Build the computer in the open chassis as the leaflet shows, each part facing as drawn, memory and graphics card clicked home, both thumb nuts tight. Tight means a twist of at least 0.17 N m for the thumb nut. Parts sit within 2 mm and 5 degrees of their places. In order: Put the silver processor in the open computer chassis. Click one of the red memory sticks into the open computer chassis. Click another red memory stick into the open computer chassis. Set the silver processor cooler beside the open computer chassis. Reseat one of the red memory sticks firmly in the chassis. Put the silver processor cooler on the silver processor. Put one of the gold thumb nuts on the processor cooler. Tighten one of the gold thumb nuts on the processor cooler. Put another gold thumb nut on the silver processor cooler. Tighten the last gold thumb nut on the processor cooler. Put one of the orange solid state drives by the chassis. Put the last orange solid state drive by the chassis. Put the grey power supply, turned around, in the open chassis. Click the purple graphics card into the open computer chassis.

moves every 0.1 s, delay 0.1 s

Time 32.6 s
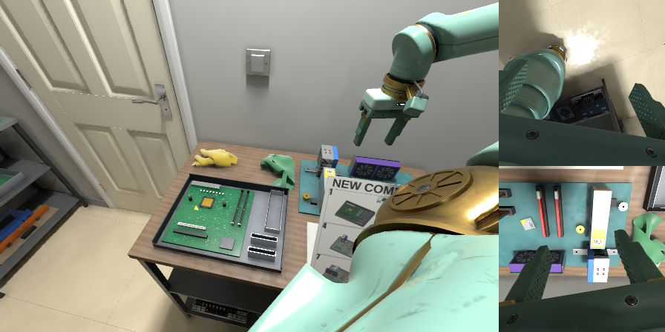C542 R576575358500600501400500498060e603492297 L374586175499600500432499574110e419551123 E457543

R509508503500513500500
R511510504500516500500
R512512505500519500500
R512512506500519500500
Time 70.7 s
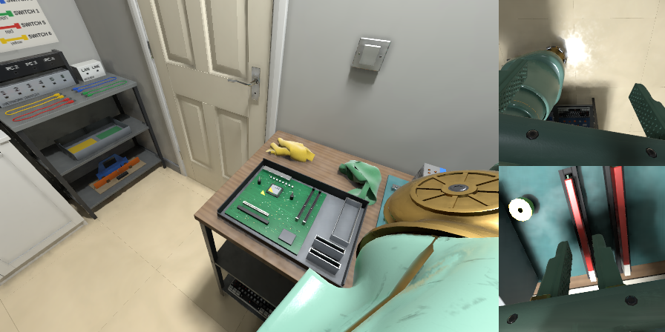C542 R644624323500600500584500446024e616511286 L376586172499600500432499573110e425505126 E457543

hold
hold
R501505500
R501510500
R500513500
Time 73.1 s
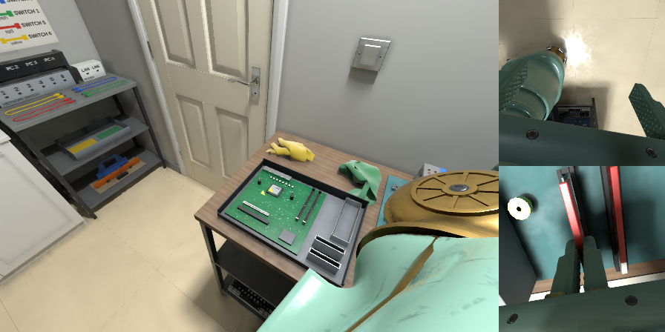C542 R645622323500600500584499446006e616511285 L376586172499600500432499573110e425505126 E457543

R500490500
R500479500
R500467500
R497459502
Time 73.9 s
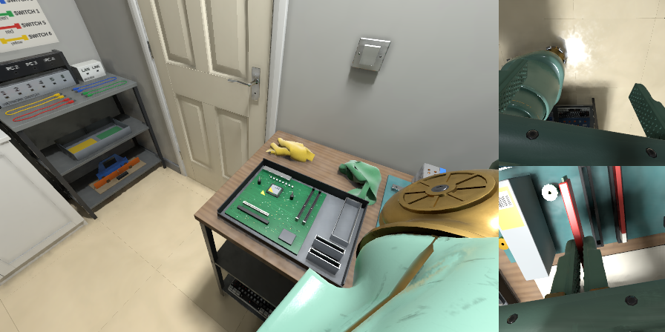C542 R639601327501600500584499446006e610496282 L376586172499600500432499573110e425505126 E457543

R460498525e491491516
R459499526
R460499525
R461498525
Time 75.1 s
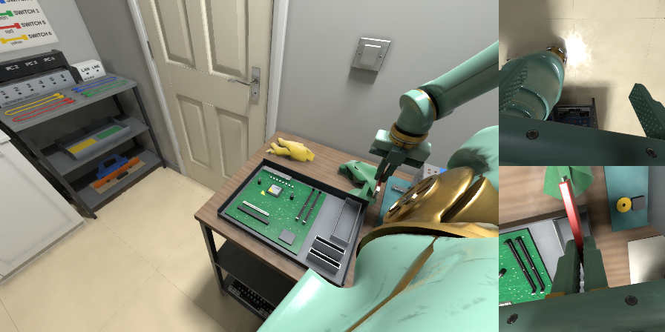C542 R587601354501600500584499446006e594488309 L376586172499600500432499573110e425505126 E457543

R453507502
R454506501
R455506501
R456506502
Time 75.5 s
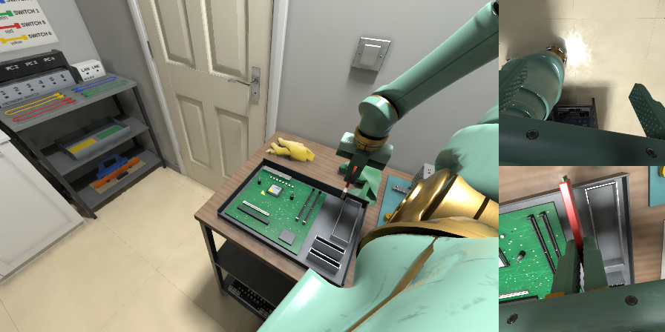C542 R567604355501600500584499446006e586488318 L376586172499600500432499573110e425505126 E457543

R456507502
R457511502
R465521501
R475530500
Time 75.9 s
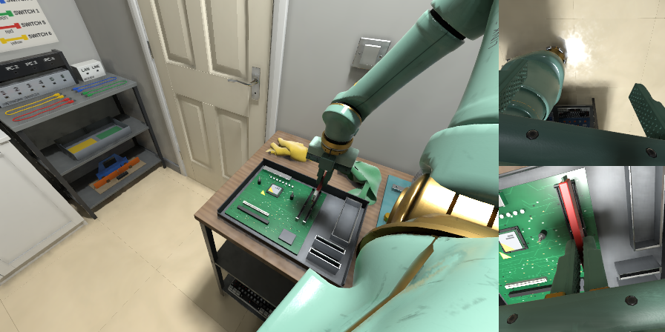C542 R549608355501600500584499446006e576489328 L376586172499600500432499573110e425505126 E457543

R488531500
R496525500
R500514500
hold
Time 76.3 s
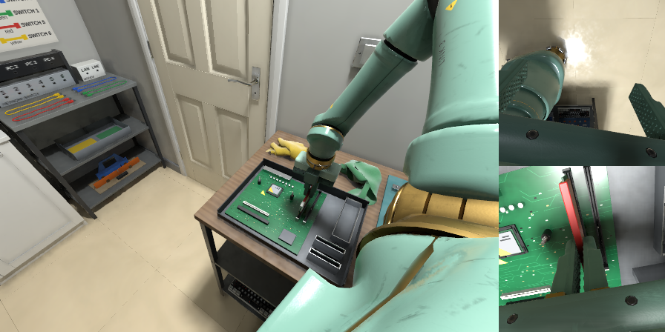C542 R544620355500600499584499446006e567498337 L376586172499600500432499573110e425505125 E457543

hold
hold
R501503501
R501506501
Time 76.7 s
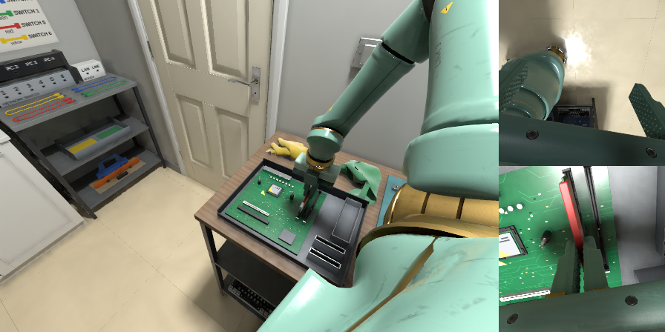C542 R544621355500600500584500446006e567498338 L376586172499600500432499573110e425505126 E457543

R500507501
R500507500
R500507500
R500507500
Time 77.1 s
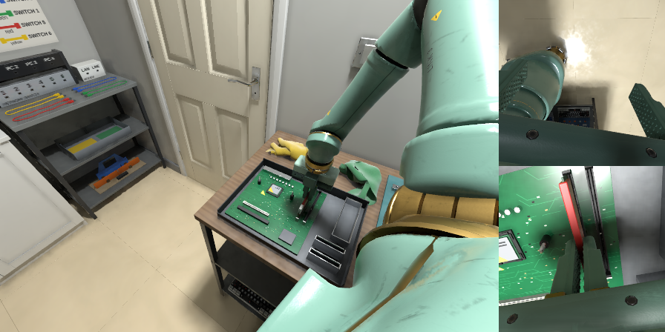C542 R544624356500600500584499446006e566501340 L376586172499600500432499573110e425505126 E457543

R500505500
R501503501500500500500
hold
hold
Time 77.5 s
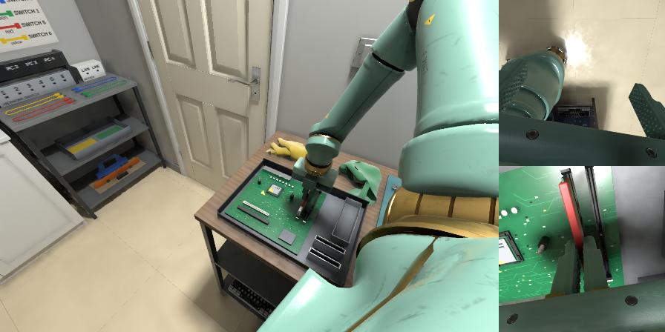C542 R544625356500600500584499446006e565502341 L377586172499600500432499573110e425505126 E457543

R501502501
R502503501
R502504501
R502504501
R502504501
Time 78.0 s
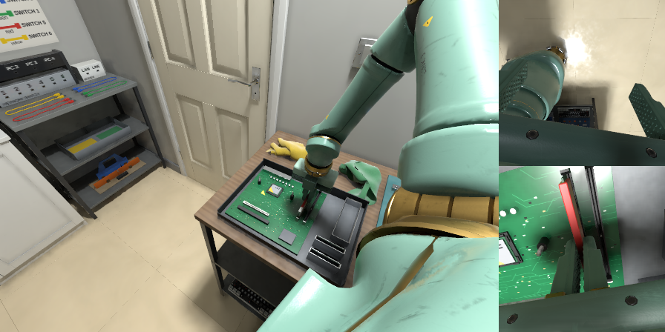C542 R544626356500600500584500446006e565502341 L377586172499600500432499573110e425505126 E457543

R502505501
hold
hold
R501506501
R501508501
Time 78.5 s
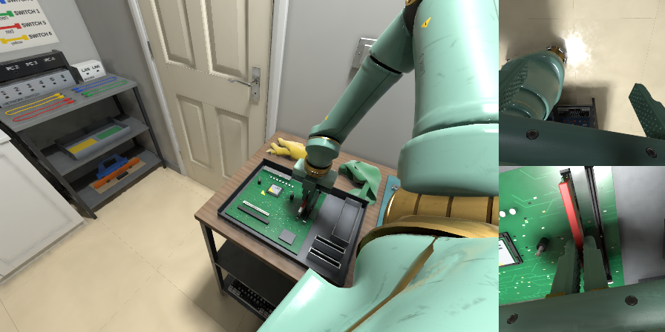C542 R544626356500600500584500446006e565503342 L377586172499600500432499573110e425505126 E457543

hold
hold
hold
hold
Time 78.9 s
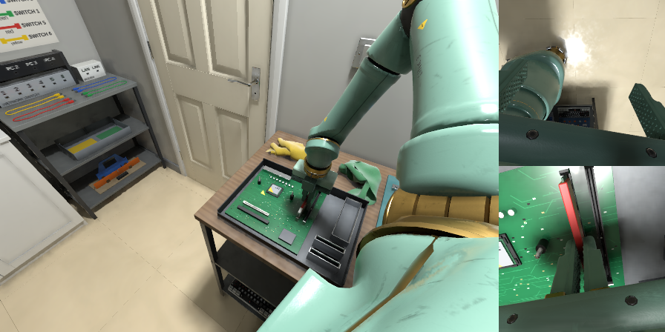C542 R544627356501600500584499446006e564503342 L377586172499600500432499573110e425505126 E457543

R501507502
R501509502
hold
R501507501
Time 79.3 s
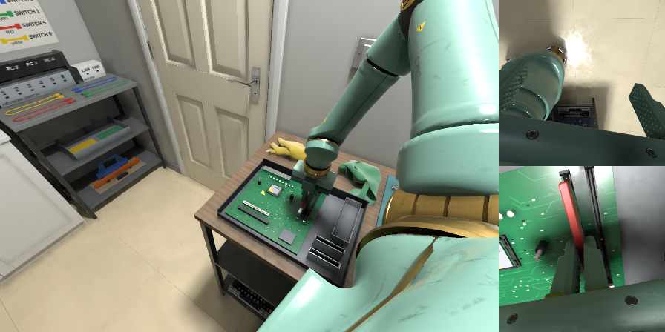C542 R544628356501600500584499446006e564504342 L376586172499600500432499573110e425505126 E457543

hold
hold
R501508501
R501509501
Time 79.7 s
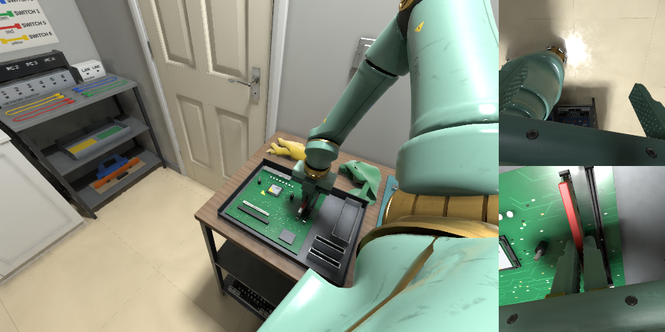C542 R544628356501600500584499446006e563504343 L377586172499600500432499573110e425505126 E457543

R501509502
hold
hold
hold
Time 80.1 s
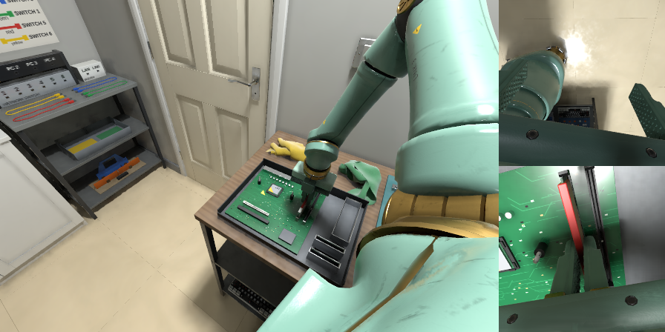C542 R544629356501600500584499446006e563505343 L377586172499600500432499573110e425505126 E457543

R501503501500500500507
R501500501
R501499501
hold
R500497501
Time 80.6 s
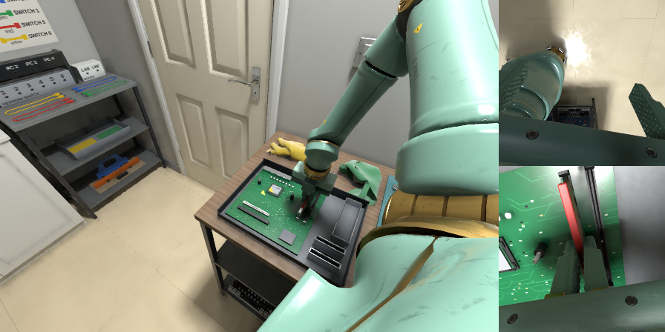C542 R544629355501600500584499446006e563505342 L377586172499600500432499573110e425505125 E457543

R500496501
R500494500
R500493500
hold
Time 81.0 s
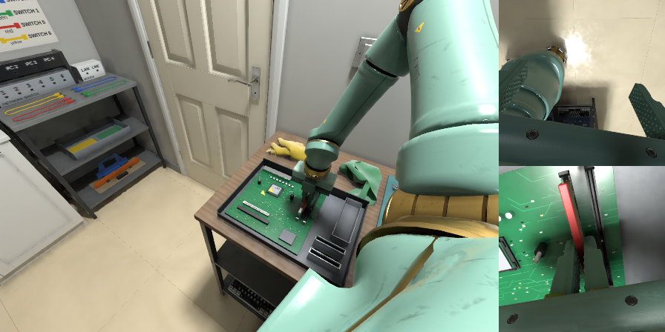C543 R544628355501600500584499446007e564504342 L376586172499600500432499573110e425505125 E457543

hold
hold
R500497500500500500516
hold
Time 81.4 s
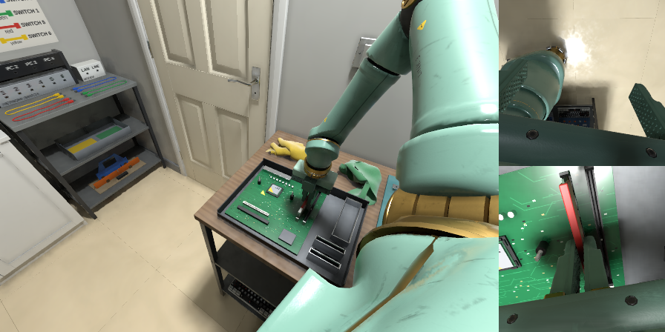C542 R544627356501600500584499446006e564503342 L376586172499600500432499573110e425505125 E457543

R500499499
hold
hold
hold
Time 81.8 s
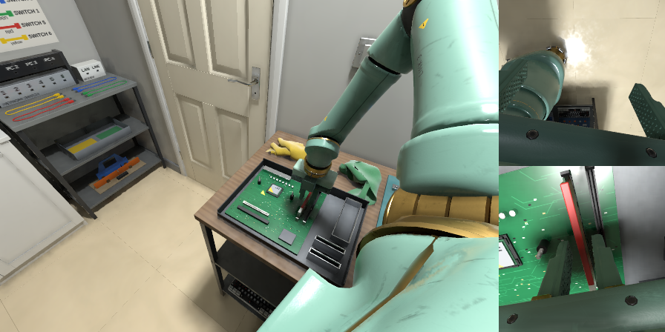C542 R544627356501600500584499446023e564503341 L376586172499600500432499573110e425505126 E457543

hold
hold
hold
R501500499
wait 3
R500491500
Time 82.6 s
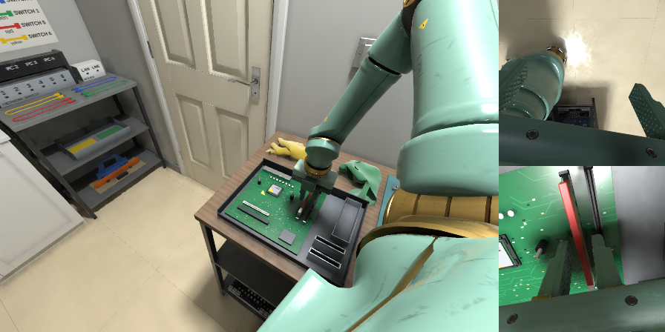C542 R544627355501600500584499446023e564503341 L376586172499600500432499573110e425505126 E457543

R500480499
R500467499
R503460500
R512460500500500500500
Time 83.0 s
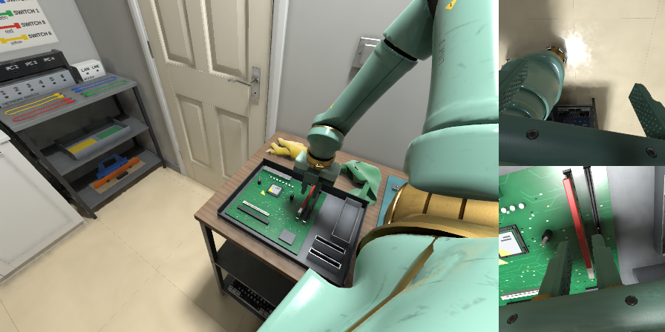C542 R545617355501600500584499446023e567497337 L376586172499600500432499573110e425505126 E457543

R524465499
R535475499
R543486499
R547493499
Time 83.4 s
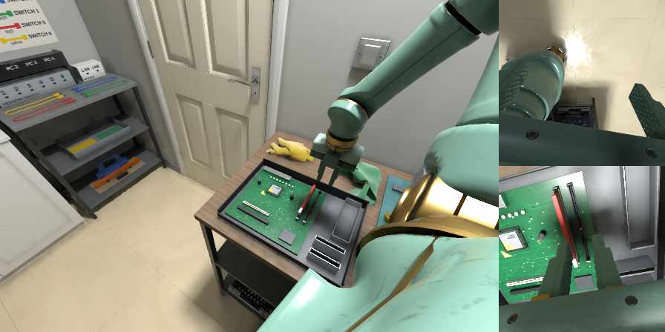C542 R555604355500600501584500446023e578488325 L376586172499600500432499573110e425505126 E457543

R548496499
R550495500
R549495501
R548495501
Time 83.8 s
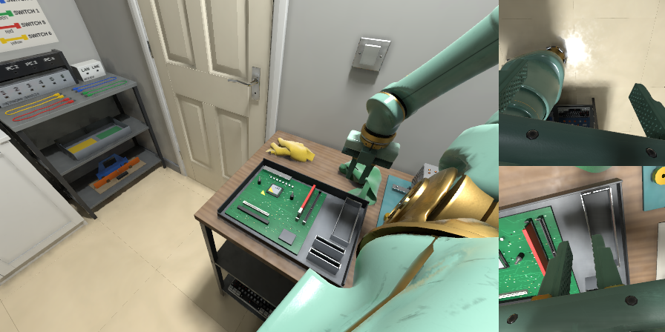C542 R578602355500600500584500446023e591488313 L376586172499600500432499573110e425505126 E457543

R547496500
R548497496
R547498492
R546498486
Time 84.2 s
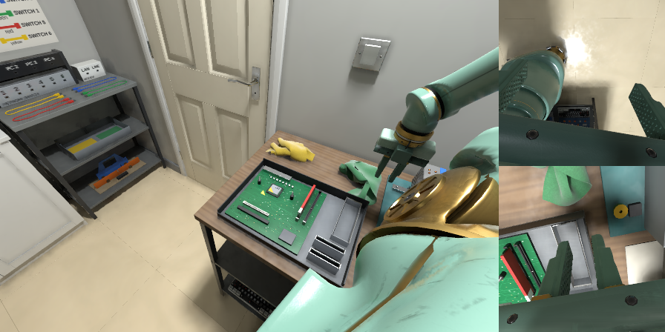C542 R595601354500600500584500446023e596489308 L376586172499600500432499573110e425505126 E457543

R543499482
R540500479
R538501477
R539501476
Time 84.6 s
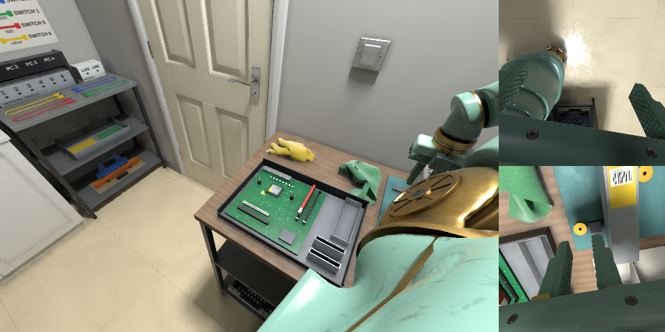C542 R612600346500600500584500446023e602491299 L376586172499600500432499573110e425505126 E457543

R539501475
R540501475
R540501474e513510478
R541501474
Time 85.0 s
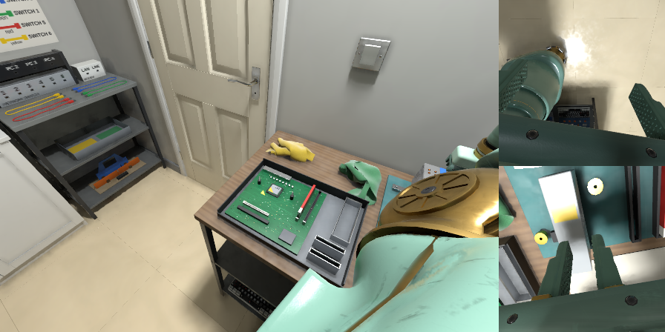C542 R629601336500600500584500446023e606493291 L376586172499600500432499573110e425505126 E457543

R540502475
R538504475
R536508474
R530519476
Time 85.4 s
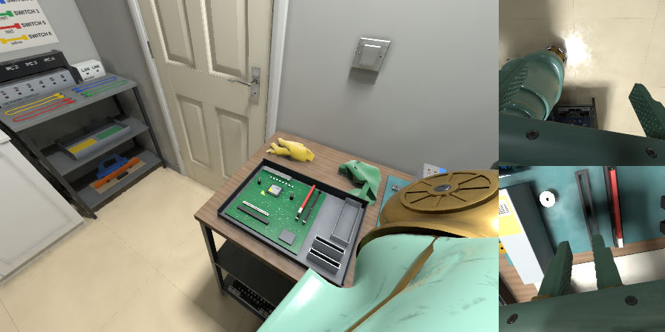C542 R645603325500600500584500446023e611498282 L376586172499600500432499573110e425505126 E457543

R523528480
R514529487
R507523492
R503513496
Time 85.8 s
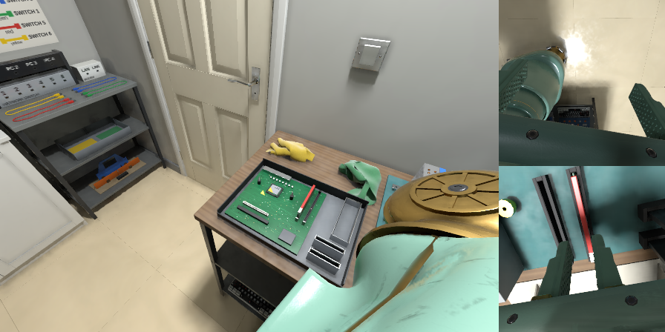C542 R653613317500600500584500446023e616507279 L376586172499600500432499573110e425505126 E457543

hold
hold
hold
hold
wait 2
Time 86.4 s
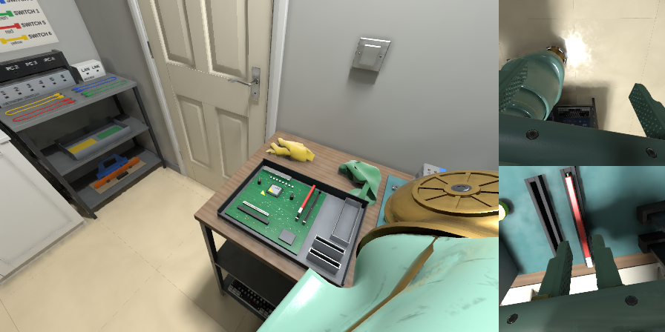C542 R654615317501600500584499446023e617509279 L376586172499600500432499573110e425505126 E457543

hold
R500508501
R500517501
R500522501
R500520499
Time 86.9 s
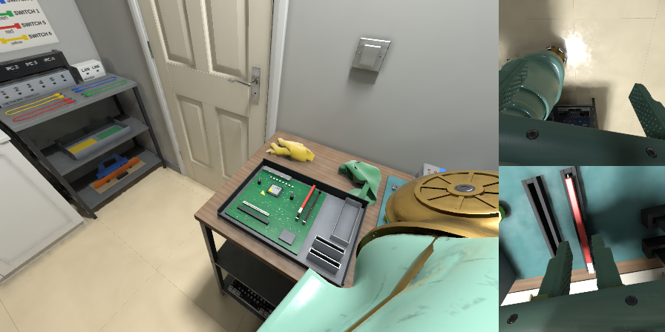C542 R654620317501600500584499446023e617512280 L376586172499600500432499573110e425505126 E457543

R500512499
hold
R500500500
hold
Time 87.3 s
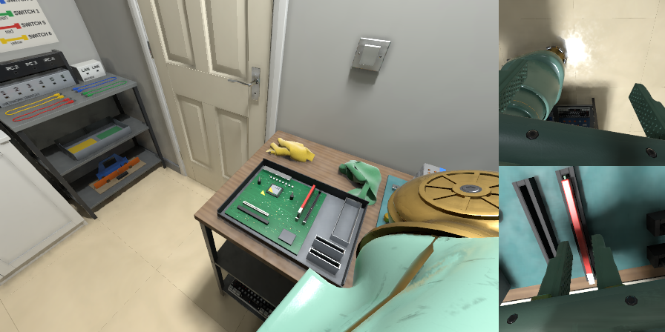C542 R654624317501600500584499446023e618516282 L376586172499600500432499573110e425505126 E457543

R500501500
R500505500
R500509500
R500512501
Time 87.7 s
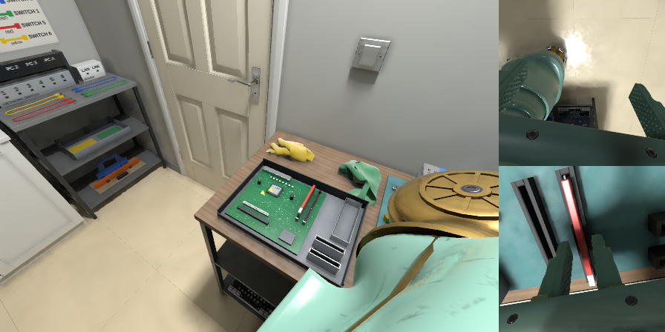C542 R654626317501600500584499446023e619516282 L376586172499600500432499573110e425505126 E457543

R500512500e502511499
R499507500
hold
hold
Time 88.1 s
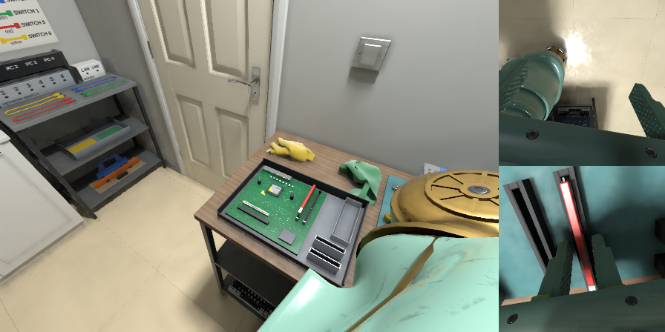C542 R654629317501600500584499446023e619520282 L377586172499600500432499573110e425504126 E457543

hold
R500500500500500500477
hold
hold
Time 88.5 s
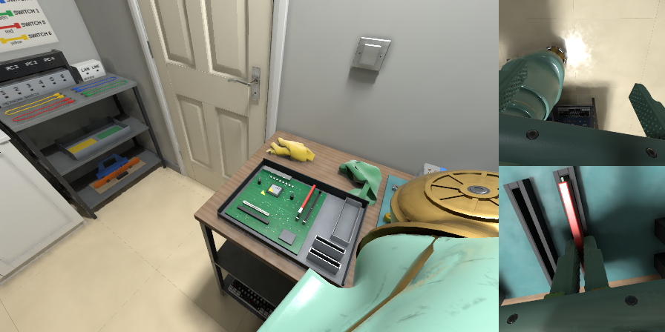C542 R654629317501600500584499446006e619520282 L377586172499600500432499573110e425504126 E457543

hold
hold
hold
R500493500
R500485500
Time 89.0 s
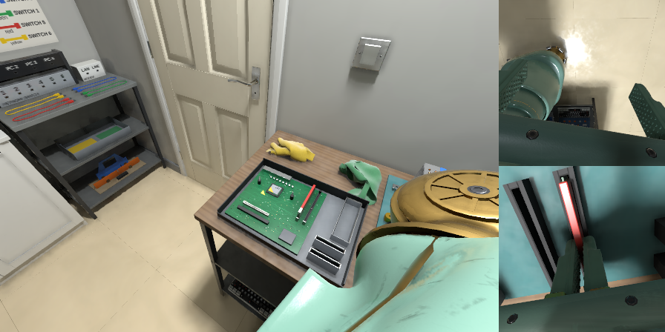C542 R654629317501600500584499446006e619519282 L377586172499600500432499573110e425504126 E457543

R500481500
R500483500
R500490500
hold
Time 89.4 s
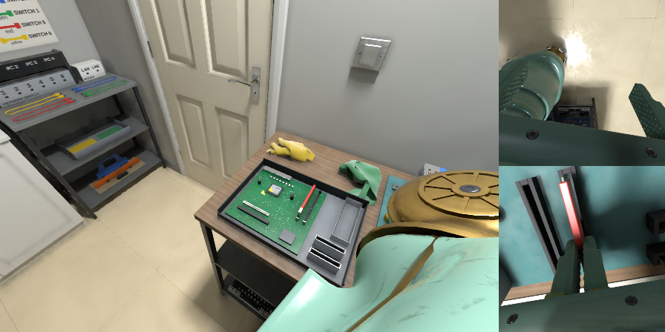C542 R654622317501600500584499446006e618515281 L377586172499600500432499573110e425504126 E457543

hold
hold
R500490500
R500479500
R498466500
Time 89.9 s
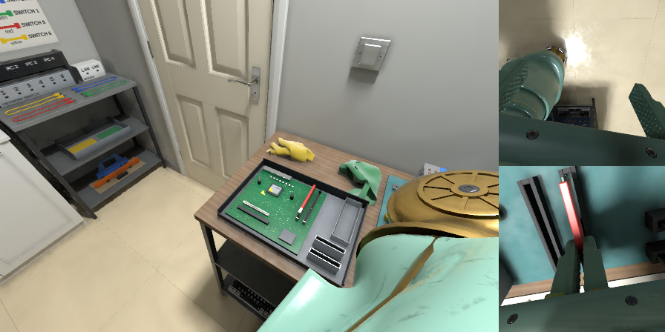C542 R654621317501600500584499446006e618513280 L377586172499600500432499573110e425504126 E457543

R495459502
R488459507
R480465513
R471478519
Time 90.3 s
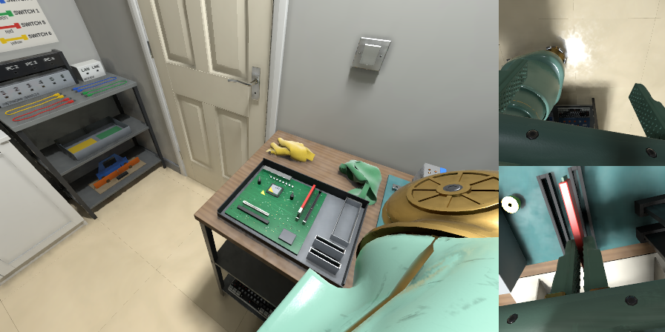C542 R652605318501600500584499446006e613502278 L377586172499600500432499573110e425504126 E457543

R465490523e491485510
R461498525
R461499525
R461500525
